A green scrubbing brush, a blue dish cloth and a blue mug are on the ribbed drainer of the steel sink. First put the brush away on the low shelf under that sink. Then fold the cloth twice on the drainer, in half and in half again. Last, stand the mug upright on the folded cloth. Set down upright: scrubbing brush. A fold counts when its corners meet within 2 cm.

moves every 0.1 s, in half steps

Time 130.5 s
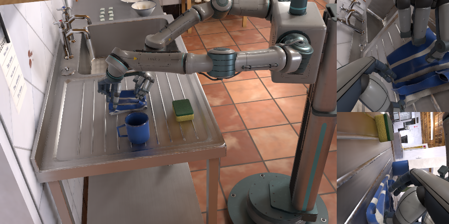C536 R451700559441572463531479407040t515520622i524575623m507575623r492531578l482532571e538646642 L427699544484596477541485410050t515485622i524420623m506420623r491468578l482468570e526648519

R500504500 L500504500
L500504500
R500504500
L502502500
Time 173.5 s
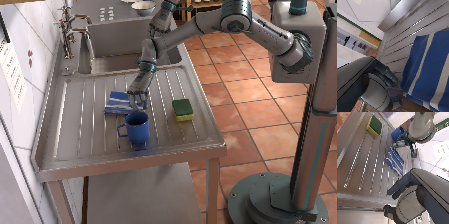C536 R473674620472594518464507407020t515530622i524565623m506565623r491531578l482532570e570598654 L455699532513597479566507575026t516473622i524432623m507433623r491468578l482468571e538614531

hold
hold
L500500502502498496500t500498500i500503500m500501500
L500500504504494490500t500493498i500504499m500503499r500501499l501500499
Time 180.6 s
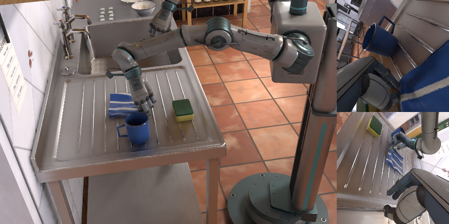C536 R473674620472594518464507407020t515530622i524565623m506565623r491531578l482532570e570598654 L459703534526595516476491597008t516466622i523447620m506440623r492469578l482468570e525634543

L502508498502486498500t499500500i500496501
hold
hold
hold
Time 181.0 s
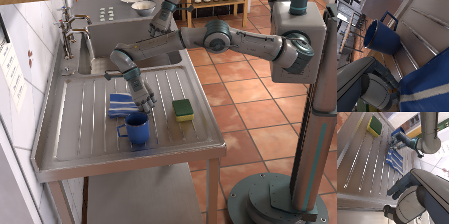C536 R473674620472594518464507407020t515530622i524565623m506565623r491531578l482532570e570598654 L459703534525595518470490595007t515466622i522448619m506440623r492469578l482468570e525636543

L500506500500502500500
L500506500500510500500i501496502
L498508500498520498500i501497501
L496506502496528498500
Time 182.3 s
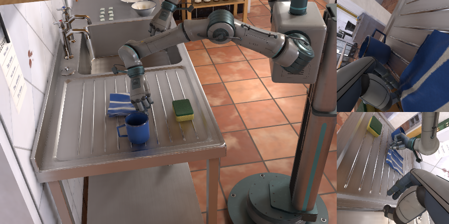C536 R473674620472594518464507407020t515530622i524565623m506565623r491531578l482532570e570598654 L458703534529596503506495600006t515465622i522448620m506440623r492469578l482468570e528628544

L500506500500502498500
L498506500498510498500t501501500i501497501
L498506502498518500500i501498501
L498506502498522502500i501499501
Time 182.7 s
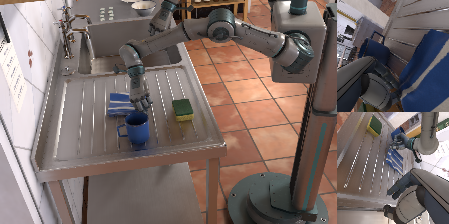C536 R473674620472594518464507407020t515530622i524565623m506565623r491531578l482532570e570598654 L458703534530595500513496599006t515465622i522448620m506440623r492469578l482468570e528627544

L498506502498522500500i501498501
L498506502498518500500i501497501
L498506500498512500500i501496501
Li501495501
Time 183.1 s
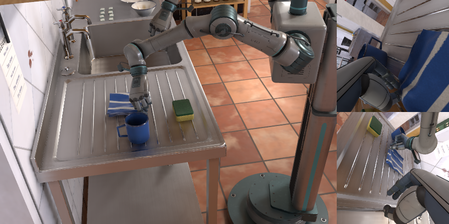C536 R473674620472594518464507407020t515530622i524565623m506565623r491531578l482532570e570598654 L457703534529596495525497597006t515465622i523449620m506440623r492469578l482468570e530624544

hold
Li500495501
hold
L498500500
L500498500i500498501
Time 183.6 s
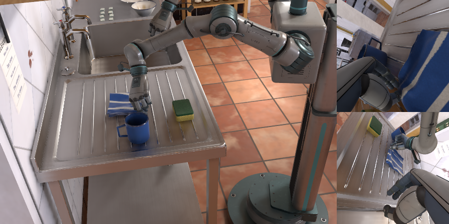C536 R473674620472594518464507407020t515530622i524565623m506565623r491531578l482532570e570598654 L457703534529596495526497597008t515465622i522445620m506440623r492469578l482468570e530624544

L500498500
L500494500i500502500
L500492500t499500500i500503499
Li501497501
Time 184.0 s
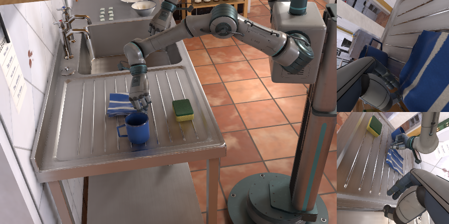C536 R473674620472594518464507407020t515530622i524565623m506565623r491531578l482532570e570598654 L457702534529596495526497597008t516465622i522446620m506440623r492469578l482468570e530623544

Li501494502
hold
hold
L500498500t500508500i500491501m500492500
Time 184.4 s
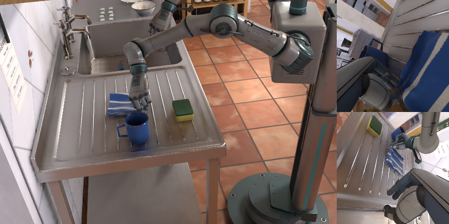C536 R472674620472594518464507407020t515530622i524565623m506565623r491531578l482532570e570598654 L457702534529596495526497597011t515465622i523440622m506440623r492469578l482468570e530623544

L500492500
L500484500
L500476500
L500468500
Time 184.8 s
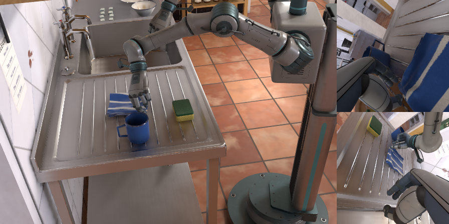C536 R472674620472594518464507407020t515530622i524565623m506565623r491531578l482532570e570598654 L457699534529596495526497597026t515473622i523432623m506432623r492469578l482468570e531622544

L500466500
L500480500
hold
hold
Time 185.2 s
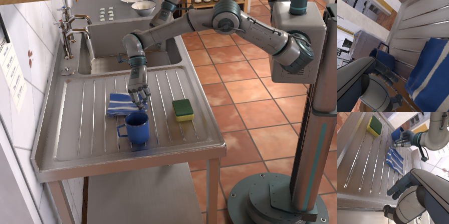C536 R473674620472594518464507407020t515530622i524565623m506565623r491531578l482532570e570598654 L457694534529596495526497597027t515473622i523432623m506432623r492469578l482468570e532620544

L498498498500504500500t500505500i500495500m500495500
L496494498500510500500t500517500i500483500m500483500
L492490498500518502500t500522501i500479500m500479500
L488486498500524502500t500516500
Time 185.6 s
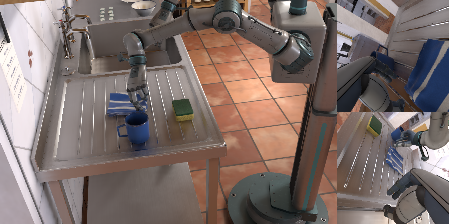C536 R472674620472594518464507407020t515530622i524565623m506565623r491531578l482532570e570598654 L456693533528596493533498594055t515487622i524417623m506417623r492469578l482468570e533618544

L484482496500530504500e512482478
L482480494500536504500e516480472
L482480494500536504500e518480474
L482480496500536504500e518480472
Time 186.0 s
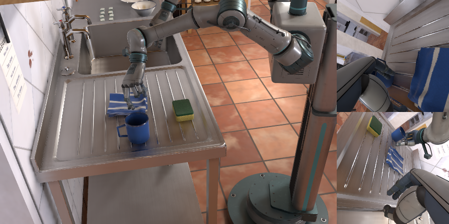C536 R473674620472594518464507407020t515530622i524565623m506565623r491531578l482532570e570598654 L452689532523596486555499583070t515494622i523410623m506410623r492469578l482468570e536614539

L480478496500538504500
L480478494500538504500
L482480494502536506500
L482480494502536506500
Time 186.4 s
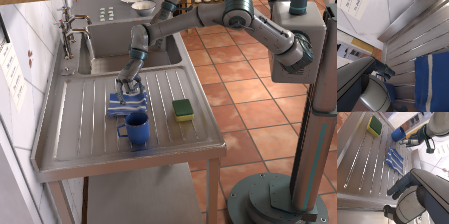C536 R472674620472594517464507407020t515530622i524565623m506565623r491531578l482532570e570598654 L448684531516597481576501565070t515495622i523410623m506410623r492469578l482468570e540611532

L482478494502538504500
L482480494502538504500e515500454
L482480492502536504500e513504452
L482480492502536504500e511508454
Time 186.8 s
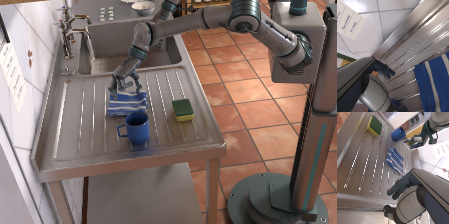C536 R473674620472594517464507407020t515530622i524565623m506565623r491531578l482532570e570598654 L443680529507597478591502541070t515495622i523410623m506410623r492469578l482468570e543610523

L482482490502536504500e511510454
L482488490500536504500e509514456
L482496488500536504500
L484500486498538504500
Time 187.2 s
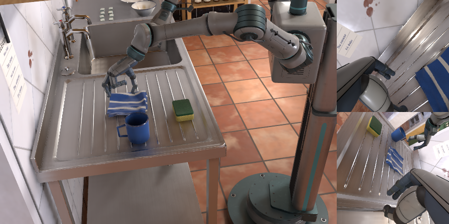C536 R473674620472594517464506407020t515530622i524565623m506565623r491531578l482532570e570598654 L439677527499597478599505514070t515495622i523410623m506410623r492469578l482468570e545613513

L484502482498538504500
L484504482498538504500
L484504482498536504500
L484504482498536504500
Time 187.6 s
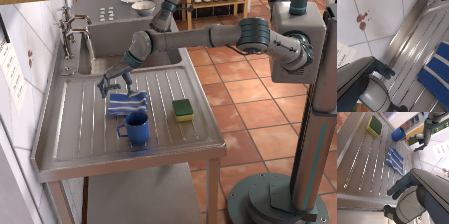C536 R473674620472594518464507407020t515530622i524565623m506565623r491531578l482532570e570598654 L435678524490597478599507486070t515495622i523410623m506410623r492469578l482468570e546620504

L484506484500538504500
L484504482500538506500
L484504480500538506500
L486506478498538506500
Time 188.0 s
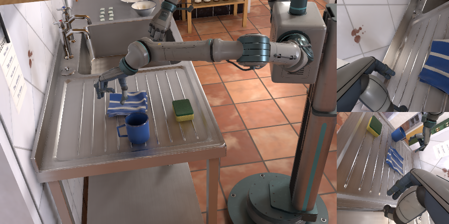C536 R473674620472594518464507407020t515530622i524565623m506565623r491531578l482532570e570598654 L431679520480596482590510458070t515495622i523410623m506410623r492469578l482468570e546629497

L488510474498538506500
L492512470498538506500
L493514466500538508500
L495516462500538510500
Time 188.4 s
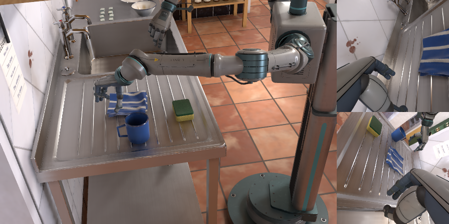C536 R472674620472594518464507407020t515530622i524565623m506565623r491531578l482532570e570598654 L429681514471595488575514435070t515495622i523410623m506410623r492469578l482468570e545638494

L497520460500538510500
L497520460500538510500
L495518462500534508500
L496514470500528506500
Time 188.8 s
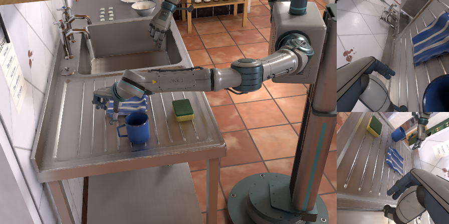C536 R473674620472594518464507407020t515530622i524565623m506565623r491531578l482532570e570598654 L428685505463593497553518417070t515495622i523410623m506410623r492469578l482468570e541646495

L498510480500520504500
L500508488500512504500
L500504494500506502500
hold
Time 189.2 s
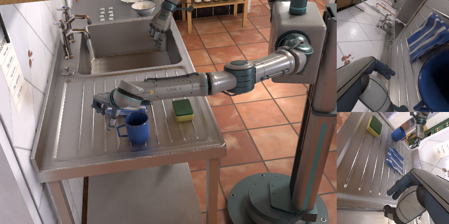C536 R472674620472594518464507407020t515530622i524565623m506565623r491531578l482532570e570598654 L428687502460592501543520412070t515495622i523410623m506410623r492469578l482468570e537649499

hold
hold
L502498512498500498500t500488500i500511500m500512500
L508494524498498496500
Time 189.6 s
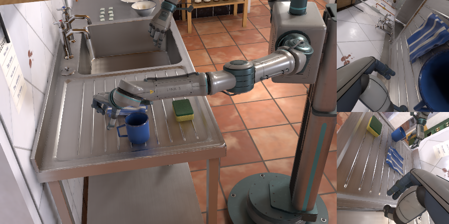C536 R472674620472594518464507407020t515530622i524565623m506565623r491531578l482532570e570598654 L428687503461592501543519412065t515492622i523413623m506412623r492469578l482468570e537649499

L515490544498496492500i500511500m500512500
L519486562496496490500t500495500i500511500m500512500
L525484580496496486500t500497500i500505500m500506500e518476488
L531486587496494484500t500496500i500506500m500505500e516476490
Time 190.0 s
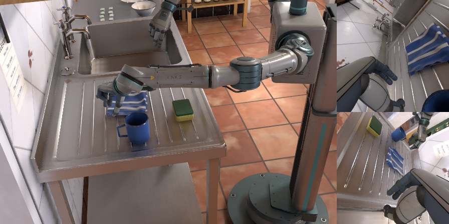C536 R473674620472594518464507407020t515530622i524565623m506565623r491531578l482532570e570598654 L432684516468595497547514413039t515482622i523427623m506428623r492469578l482468570e541644495

L541494583496496486500t500494500
L551504577498496488500t500501499m500504499r500500499
L563516567498496488500t501489497i499508499m500508498r500501497l501500498
L569524559498498490500t500496499i500502499m500502499r500500499l501500500
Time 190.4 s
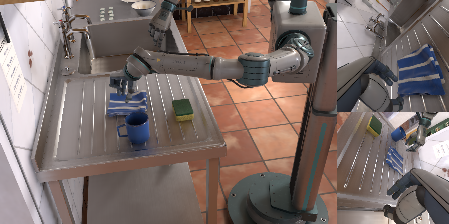C536 R473674620472594517464507407020t515530622i524565623m506565623r491531578l482532570e570598654 L443685533477597494551507414030t515477621i523432623m506432622r492469578l482468570e547640491

L567532551500498490500t501489498i500504499m500503499r500501497l501500498
L559534541500498492500t500502502i501496501m500496501r500500501l500500502
L545534531500500494500t500503501
L526530520l500500502
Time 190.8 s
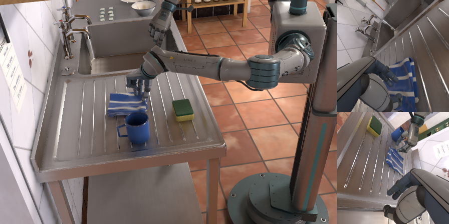C536 R473674620472594517464507407020t515530622i524565623m506565623r491531578l482532570e570598654 L456692542482598493553504415027t515473622i524431623m506432623r492469578l482468570e552640487

L512524510i500499500
L504516504500500498500
L500510500
hold
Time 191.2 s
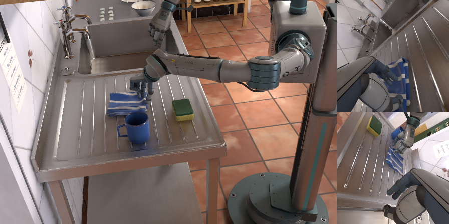C536 R472674620472594518464507407020t515530622i524565623m506565623r491531578l482532570e570598654 L457696543483598493553503415029t515475622i524430623m506431623r492469578l482468571e552640486

L500500500
hold
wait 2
L500504500
L498512498
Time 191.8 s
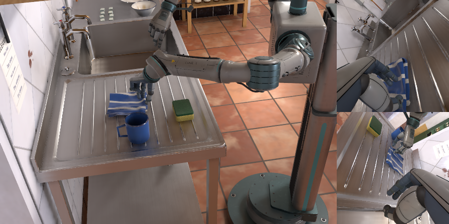C536 R473674620472594518464507407020t515530622i524565623m506565623r491531578l482532570e570598654 L457696543483598493553503415029t515475622i524430623m506431623r492469578l482468571e552640486

L498520498
L498524498
L498524500
L498520500e496512500
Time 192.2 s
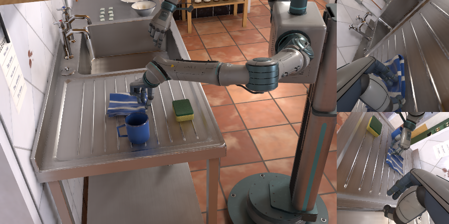C536 R472674620472594518464507407020t515530622i524565623m506565623r491531578l482532570e570598654 L457701543483598493553503415029t515475622i524430623m506431623r492469578l482468571e551641487

L500514500
L500510498
L500504500
hold
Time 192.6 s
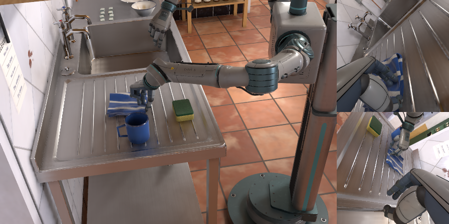C536 R473674620472594518464507407020t515530622i524565623m506565623r491531578l482532570e570598654 L457703543483598493553503415029t515475622i524430623m506431623r492469578l482468571e551643486

hold
L500502500
L500504500
L500506500
L500506500
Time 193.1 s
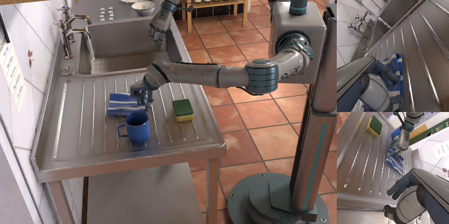C536 R473674620472594518464507407020t515530622i524565623m506565623r491531578l482532570e570598654 L457703543483598493553503415029t515475622i524430623m506431623r492469578l482468571e551643487

L500506500
hold
L500508498t500500501
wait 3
L498508500500502498500t500506500i500494499m500494500
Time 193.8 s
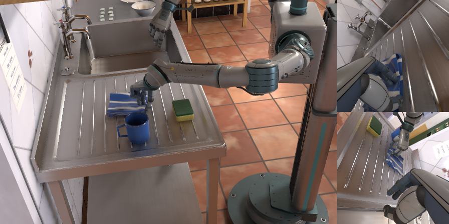C536 R473674620472594518464507407020t515530622i524565623m506565623r491531578l482532570e570598654 L457703543483598493553503415029t515474622i524430623m506431623r492469578l482468571e551643487

L498508502500506498500t500507500i500493499
L500506504498510500500t500508500i500493499
L500506504498512500500t501508501
L500506504500512500500i501497501
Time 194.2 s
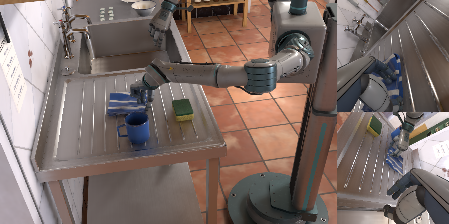C536 R473674620472594518464507407020t515530622i524565623m506565623r491531578l482532570e570598654 L457704544483598493547502412040t514479622i523424622m506425623r492469578l482468571e550643487

Lt501506501
L500506500500504498500
hold
L498506500500502500500
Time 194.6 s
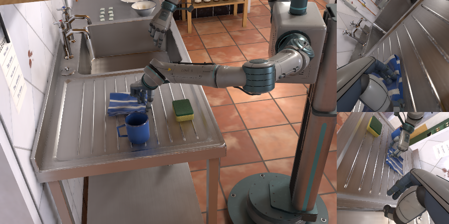C536 R473674620472594518464507407020t515530622i524565623m506565623r491531578l482532570e570598654 L457704544483598494544502410044t515483622i524423623m506425623r492469578l482468571e549643488

Lt500496500i500501500m500502500
Lt500489498i499504500m500504499r500501497l501500497
Lt500487498i499505500m500505499r500501496l502501496
Lt501491498r500501496
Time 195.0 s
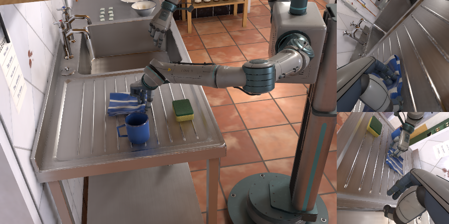C536 R473674620472594518464507407020t515530622i524565623m506565623r491531578l482532570e570598654 L457704545483598494543503410033t515475621i523425623m506428622r492470576l482468568e549644488

Lt500497500i500504500r500501496l502501496
Lm500502500r500501496l501501496
L500500500500500500500i501503499r500501496l501500497
L500498500r500500497l500499499
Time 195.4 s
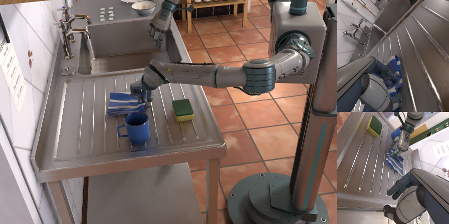C536 R473674620472594518464507407020t515530622i524565623m506565623r491531578l482532570e570598654 L457703545483598495543503410028t515472621i523428623m506431622r492471572l483470563e549644488

L500494498t500501501i500502500l500499501
L500484498r499499500l500499503
L500470500t500502500r499499502l500499504
L500458500t500501500m500500501r500499502
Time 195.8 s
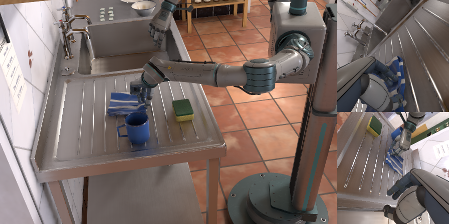C536 R472674620472594518464507407020t515530622i524565623m506565623r491531578l482532570e570598654 L457700544483598495543503410028t515473622i523430623m506431622r491470573l483469564e550643488

L500448500t500507500i500495500m500493501r500499505l500499506
L500444500
L500456502m500495500
hold
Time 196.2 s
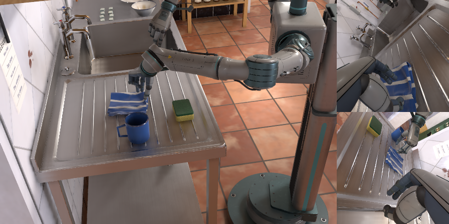C536 R473674620472594518464507407020t515530622i524565623m506565623r491531578l482532570e570598654 L457689545483598495543503410039t515479622i523425623m506425623r492469578l482468570e551639488

hold
L500502498
hold
Lt500504500i500497500m500496500
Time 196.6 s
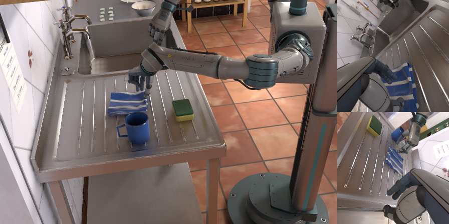C536 R472674620472594518464507407020t515530622i524565623m506565623r491531578l482532570e570598654 L457689545483598495543503410040t515480622i523425623m506425623r492469578l482468570e551639488

L500494494t500516500i500487500m500485500
L498486482500500498500t500523501i500477498m500474500
L497474462502502496500t500521501i500476496m500475500
L497462442502504494500t500516499
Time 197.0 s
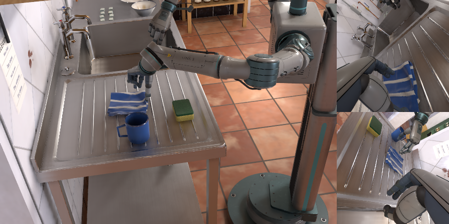C536 R472674620472594517464507407020t515530622i524565623m506565623r491531578l482532570e570598654 L457686540484599495543503410084t515501623i523403621m507401623r492469578l482468570e551639487

L497452424502504492500t500509499
L495450412502504492500
L492458402502504492500
L492470400500504490500
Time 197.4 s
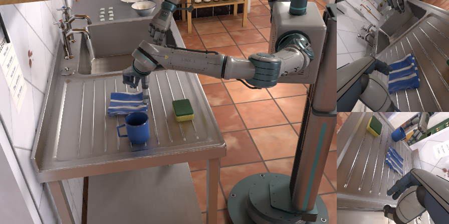C536 R473674620472594517464507407020t515530622i524565623m506565623r491531578l482532570e570598654 L456676522489599498540502408093t515510622i523397619m507395623r492469578l482468570e552638488

L494482406500502490500
L495490414500502492500
L497494436500502494500
L497496460
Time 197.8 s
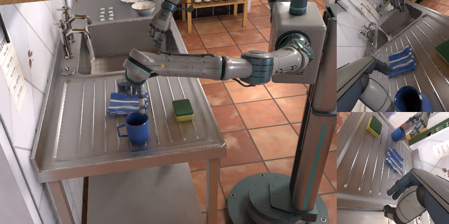C536 R472674620472594518464507407020t515530622i524565623m506565623r491531578l482532570e570598654 L456673504495600499538501408093t515510622i523397619m507395623r492469578l482468570e547638492

L498498480
hold
L500500500
hold
hold
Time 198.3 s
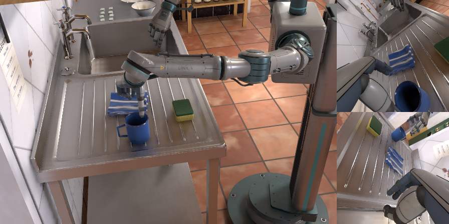C536 R472674620472594518464507407020t515530622i524565623m506565623r491531578l482532570e570598654 L455673501496600498539500408093t515510622i523397619m507395623r492469578l482468570e546638493

L500508500
L500518500
L500536500
L500550500
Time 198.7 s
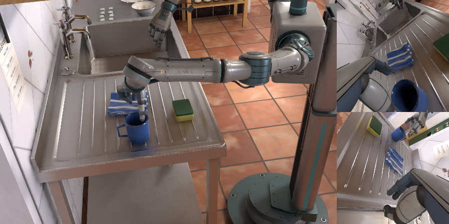C536 R473674620472594518464507407020t515530622i524565623m506565623r491531578l482532570e570598654 L455678501496600498539500408093t515510622i523397619m507395623r492469578l482468570e547639492

L500558498
L498556498e500524490
L498550500e498524492
L498540500
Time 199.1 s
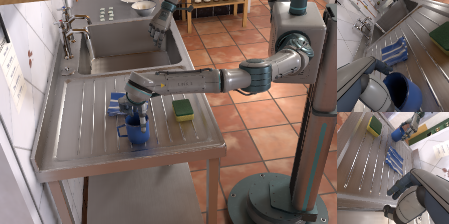C536 R472674620472594518464507407020t515530622i524565623m506565623r491531578l482532570e570598654 L455690501496600498539500408093t515510622i523397619m507395623r492469578l482468570e547644489

L498526500500500500500
L500516500
hold
hold
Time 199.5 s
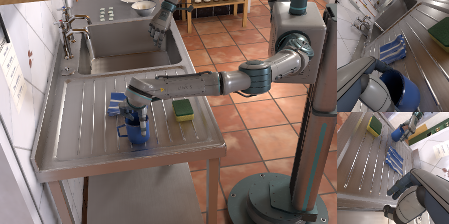C536 R472674620472594518464507407020t515530622i524565623m506565623r491531578l482532570e570598654 L455693501496600498539500408093t515510622i523397619m507395623r492469578l482468570e547645489

L500500500
hold
Lt500496500i500503501m500504500
Lt500495500i500504501m500505500
Lt500495500i500504501
Lt500495500m500505500
Lt500495500m500505500
